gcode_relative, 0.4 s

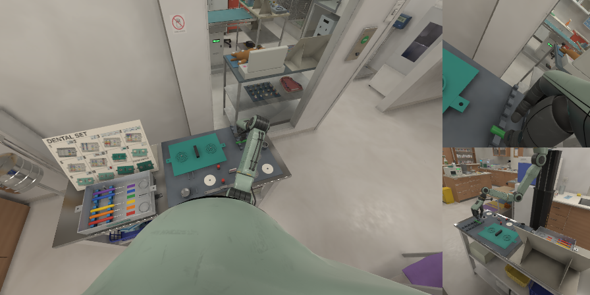R 688 -189 948, 1 1 -100, 99 13 1, 6, tips 19 38 149, 21 75 150, 8 52 90, -13 49 80. Base. Camera 102 -9 1699, 57 -6 -82, -11 -99 0

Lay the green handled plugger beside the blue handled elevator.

G91 G1 X13.7 Y-37.4 Z-27.7 A-0.1 B0.6 C0.2 S6.3
